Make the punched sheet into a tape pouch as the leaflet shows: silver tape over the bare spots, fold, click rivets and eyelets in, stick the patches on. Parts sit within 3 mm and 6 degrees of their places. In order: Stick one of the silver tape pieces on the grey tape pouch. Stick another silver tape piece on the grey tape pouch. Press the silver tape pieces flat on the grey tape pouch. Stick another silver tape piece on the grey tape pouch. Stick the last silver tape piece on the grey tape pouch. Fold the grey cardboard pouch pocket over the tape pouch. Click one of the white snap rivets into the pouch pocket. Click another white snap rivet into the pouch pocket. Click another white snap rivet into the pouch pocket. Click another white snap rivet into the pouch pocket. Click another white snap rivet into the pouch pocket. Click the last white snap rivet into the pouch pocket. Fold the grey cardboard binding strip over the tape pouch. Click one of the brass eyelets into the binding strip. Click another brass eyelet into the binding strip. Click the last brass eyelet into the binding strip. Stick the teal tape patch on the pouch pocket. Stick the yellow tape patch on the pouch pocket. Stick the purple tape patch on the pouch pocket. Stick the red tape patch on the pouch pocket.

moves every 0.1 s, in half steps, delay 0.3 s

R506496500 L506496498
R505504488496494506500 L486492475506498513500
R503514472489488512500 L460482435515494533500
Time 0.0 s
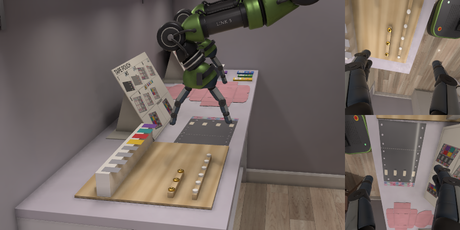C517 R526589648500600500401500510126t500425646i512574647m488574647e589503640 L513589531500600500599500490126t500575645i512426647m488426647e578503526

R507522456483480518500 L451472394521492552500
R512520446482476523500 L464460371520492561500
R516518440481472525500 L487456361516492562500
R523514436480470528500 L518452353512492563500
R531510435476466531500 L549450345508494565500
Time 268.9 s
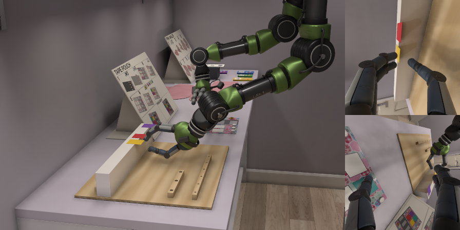C517 R523619643491559420468422446126t500425646i512574647m488574647e604546678 L477621571406526523525597494021t500519646i512481647m488481646e602555578

Lt500495500i500505500m500504500
R506492498 Lt500495500i500505500m500504500
R504478498t500495498 Lt500495500i500506500m500504500
R502476498t500495498 Lt500495500i500506500m500504500
Rt500498499 Li500501500m500504500
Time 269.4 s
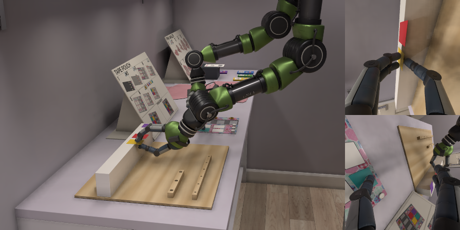C517 R518622644490560420467423446126t500429647i512574647m488574647e598543678 L470621573406526523525597494006t500511646i512489647m488487646e596555577

Rt500501500 Lt500500499m500505500
Rt500501500 Lt500498499i500504499m500501500
Lt500496498i500505498
Lt500496499m500500499
L502500500
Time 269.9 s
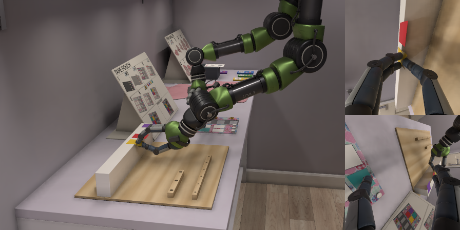C517 R519619644490559420467422447126t500424645i512574647m488574647e600544678 L470621573406526523525597494000t500507646i512492647m488492647e596555577

R500498502 L502498500t500498499i500503499
R488498506 L502490500t500499500i500501500
R476502507 L502482500t500501500i500499500m500499500
R478514505 L504472500t500503500i500498500m500498501
R488526504 L514464498t500503500i500497500m500497501
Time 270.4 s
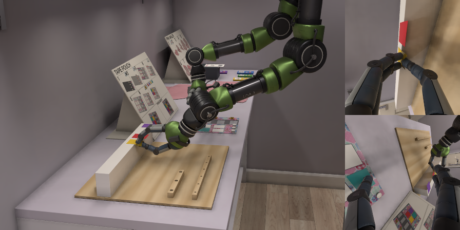C517 R519619644490559420467422447126t500425645i512574647m488574647e600544678 L470621573406526523525597494000t500506645i512493647m488492646e596555577

R500524502 L544462493498500498500m500499500
R502510502 L578464494498500494500
R506492498 L611472525496500488500t500501500
R506476502t500495499 L624478566497498482500
R509466526t500495499 L617490610495498478500t500501499
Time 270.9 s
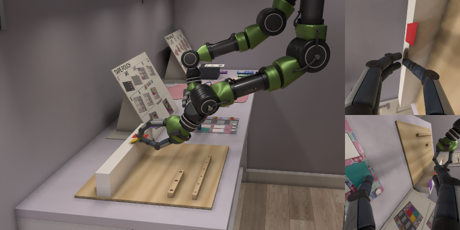C517 R514622645490559420467422447126t500428646i512574647m488574647e593539679 L472615573406527523526596494001t500509646i512490647m488490647e600555578

R512466558t500499500 L600498635495500478500
R519476587t500501500 L583506651495500478500
R521486599 L575510656495500478500
R521498595 L573510660495500478500
R518506579 L575512664495502476500
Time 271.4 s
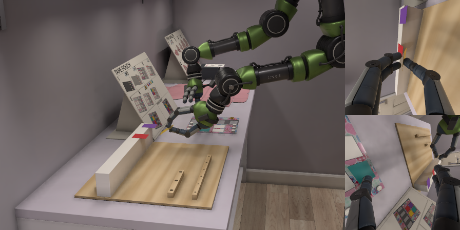C517 R516618649490559420467422446126t500423646i512574647m488574647e597542680 L496612588411540521539592491002t500510645i512490648m488491646e623552578

R512508550 L575512666495502476500t500500501
L575514668495502476500
L575516668495502476500t500499501
L571522666497502474500t500499500
L559530652497502476500
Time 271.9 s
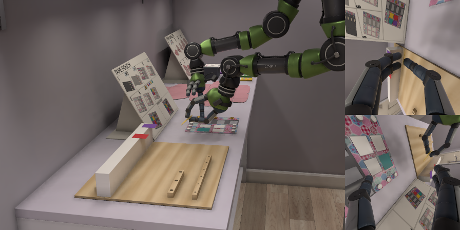C517 R519617667490559420467422447126t500425646i512574647m488574647e600543687 L512615622419556518554583487003t500510645i512490648m488491646e617553565

L546540631497502478500
L529542601
L516542573500502490500
L505540540
L501538518500500496500
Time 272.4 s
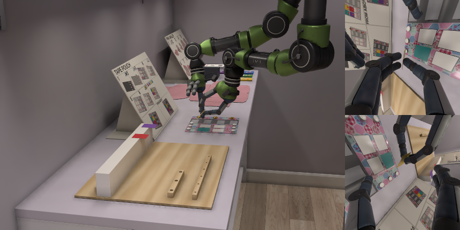C517 R519617668490559420467422447126t500425646i512574647m488574647e600543687 L526621656429569515567573484002t500509646i512490648m488491646e600555577

L508534502500500496500
L516532497500500496500
L518528495500500494500
L516522497
L510512498
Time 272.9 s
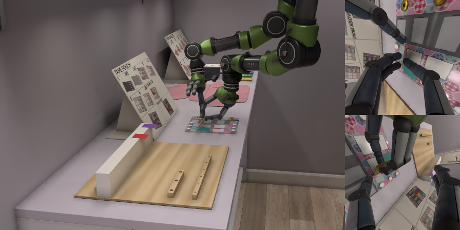C517 R519617668490559420467422447126t500425646i512574647m488574647e600543687 L528630665432572515570569484002t500509645i512490648m488491646e594555587

L506506498500500498500
Lt500500499
hold
hold
hold
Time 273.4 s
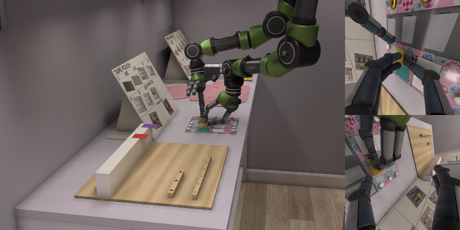C517 R519617668490559420467422447126t500425646i512574647m488574647e600543687 L531634665434574515572567484002t500509645i512490648m488491646e594555587

hold
Lt500501501
hold
R500498498
hold
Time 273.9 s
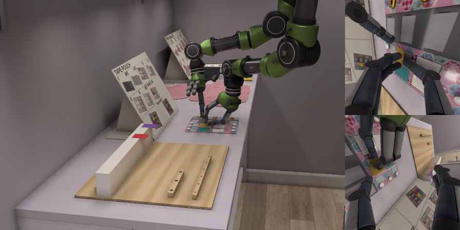C517 R519617668490559420467422447126t500425646i512574647m488574647e600543687 L531635665435574515573567484002t500509644i512490648m488491646e594555587

hold
Lt500499500
hold
hold
hold
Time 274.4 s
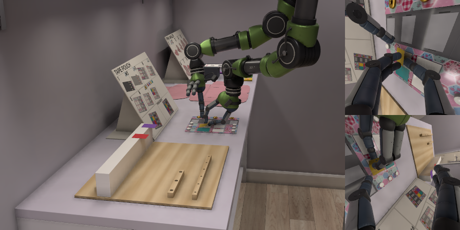C517 R519617668490559420467422447126t500425646i512574647m488574647e599543687 L531634665435574515573567484003t500510645i512490648m488491646e594555587

hold
R501502474
R497504452
R498510438
R498512446
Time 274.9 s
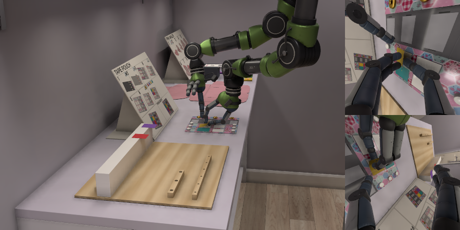C517 R519617668490559420467422447126t500425646i512574647m488574647e599543687 L531634665435574515573567484002t500509645i512490648m488491646e594555587

R499518464
R500522484
R502522496
R502520500
L502498500
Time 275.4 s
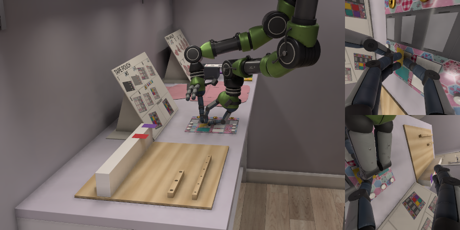C517 R518620658490559420467422447126t500425646i512574647m488574647e599543684 L531634664435574515573567484002t500509645i512490647m488491646e594555587

Rt500496498 L504500500
Rt500494498 L504500500t500500499
Rt500492497 L506498500
R502508494t500491496 L506498498
Rt500490496
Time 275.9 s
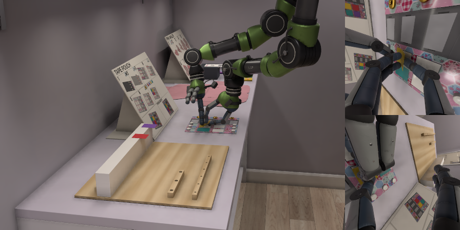C517 R518622658490560421466423446126t500430648i512574647m488574647e596541684 L531634664435574515572567484002t500510646i512490647m488491646e594554587

R504506496t500489495 L506498498
R504504496t500489495 Lt500499499
Rt500488495
R504506498496500504500t500488495 Lt500498500
Rt500488495
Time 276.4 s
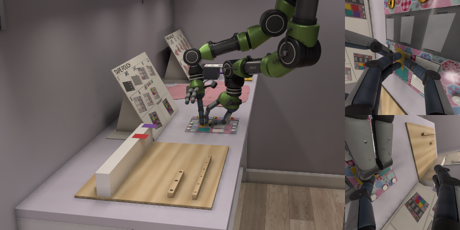C517 R518622657491561421466424445126t500429647i512574647m488574647e596541683 L532635664435574515572567484003t500510645i512490647m488491646e594555587

Rt500489494
Rt500488494
hold
Rt500488494
hold
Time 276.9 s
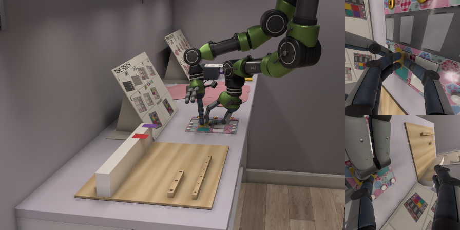C517 R518622657490560421466423446126t500427647i512574647m488574647e597542683 L532634664435574515573567484001t500509645i512490647m488491646e595555587

Rt500487493 Lt500500499
hold
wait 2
Rt500486493
Lt500501500
hold
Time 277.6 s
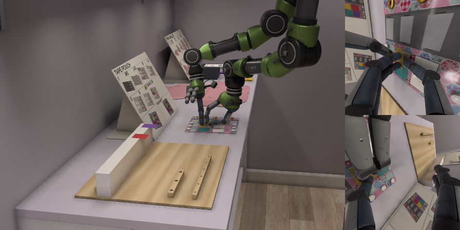C517 R518622657490560421466423446126t500426646i512574647m488574647e597542683 L532635664435574515573567484001t500509645i512490647m488491646e595555587

Rt500486493 Lt500501501i500500499
Lt500501501i500501499
hold
Rt500485493
hold
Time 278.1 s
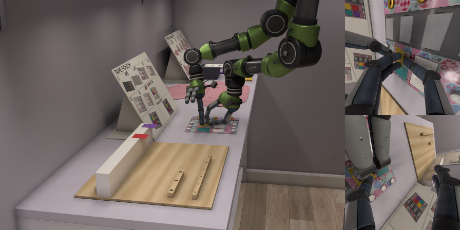C517 R518622657490560421466423446126t500426646i512574647m488574647e597541683 L532634664435574515573567484002t500510645i512490647m488491646e595555587

hold
hold
L504498500
L508496498
Rt500485492 L512494498
L512494496
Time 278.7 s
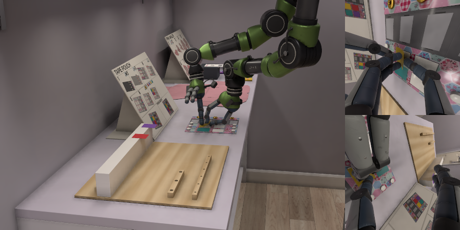C517 R518621657490560421466423446126t500425646i512574647m488574647e597541683 L532634664435574515573567484003t500510646i512490647m488491646e595555587

Rt500485491 L508494498
hold
hold
Rt500485491 L502500500
hold
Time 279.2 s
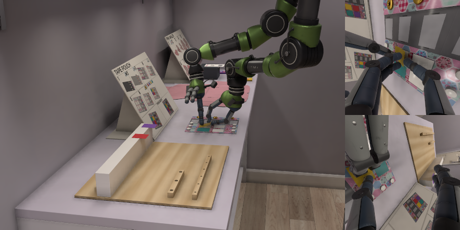C517 R518621657490560421466423446126t500425646i512574647m488574647e597541683 L534633664435574515573567484003t500510646i512490647m488491646e596555585

L502498500t500504500i500496500m500496500
L502488496t500510500i500490500m500490500
L502478488i500491500
Rt500485493 L503468474
R506508502 L501464462
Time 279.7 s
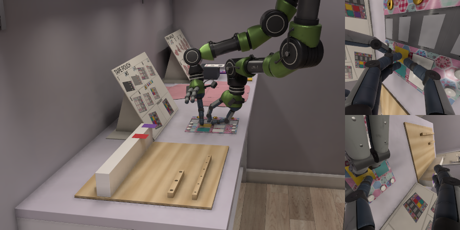C517 R518622657490560420466423446126t500425644i512574647m488574647e597541683 L534633664435574515573567484004t500511646i512490646m488490646e596555585

R506502498 L498466450500500502500
R504496492 L490472442500500506500
R504484492 L474472421501500516500
R504476496t500490495 L457470399505500526500
R506482510 L436470378507500534500
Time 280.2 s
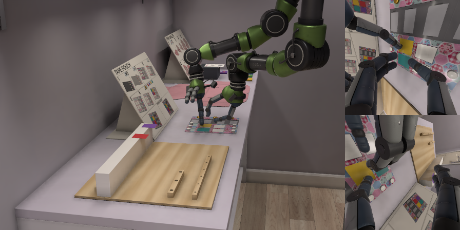C517 R517621657490560420466423446126t500424645i512574647m488574647e597542683 L534627658435574515573567484022t500520646i512481646m488481646e599555579

R505496522t500507504 L418476367509500540500
R505520520t500512506 L402484365511502544500
R504532512t500512506 L392490371511500544500
R502526504 L384496382509500544500
R502512502 L381500398509500540500
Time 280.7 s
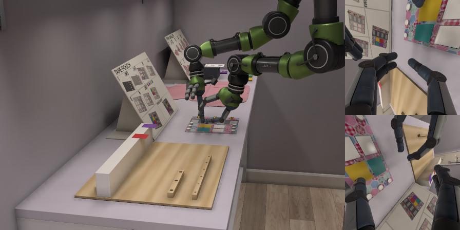C517 R518618657490559420467422447126t500413640i512574647m488574647e599543683 L523621636423561518560579487022t500520646i512481646m488481646e611554564

R502494498 L390506429507500536500
R504480496 L403510459505498528500
R518478495t500497499 L424510486503498518500
R530486493 L446508500
R530508493 L470504503
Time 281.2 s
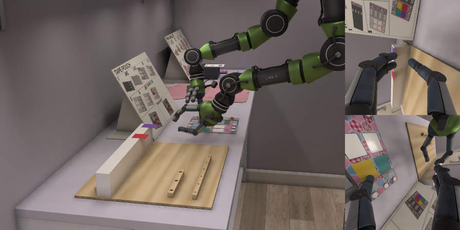C517 R518622659490560420467423446126t500427647i512574647m488574647e597542684 L499619612409534523533594493022t500520646i512481646m488481646e618553570

R518524497t500501500
R508524498t500501500 L498500502
hold
R502494498
R504478498t500496499
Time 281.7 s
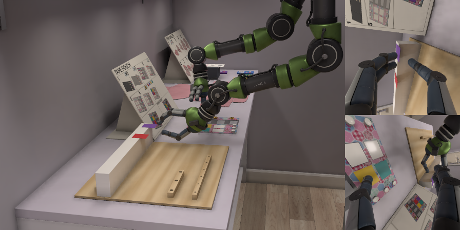C517 R522621658490559420467422447126t500425646i512574647m488574647e603545683 L487621610406526523525597494022t500520646i512481646m488481646e610554574

R516476495t500496498
R530486493
R530510493t500500499
R518526497t500500501
R506524500 L502498500
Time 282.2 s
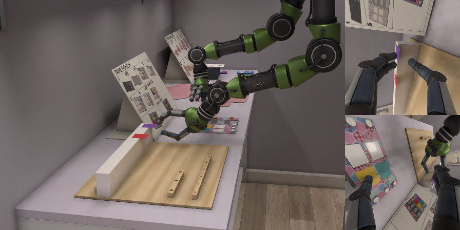C517 R522620658490559420467422446126t500425646i512574647m488574647e604546683 L486621611406526522526597494022t500520646i512481646m488481646e610555574

R500512502
R500494498t500498499
R500480494t500496498
R498478484t500496497
R497486476t500499499
